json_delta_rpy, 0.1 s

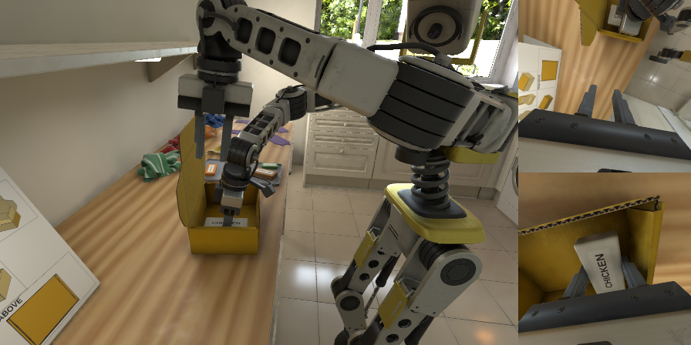R 514 70 40, 18 0 -98, 0 100 0, 56. L 519 242 306, 11 0 -99, -99 1 -11, 30. Base. Camera 448 740 487, -2 -92 -40, -100 1 2

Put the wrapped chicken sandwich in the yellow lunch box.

{"right": {"position": {"x": -0.4, "y": 0.1, "z": -6.0}, "grip": 0.46}}
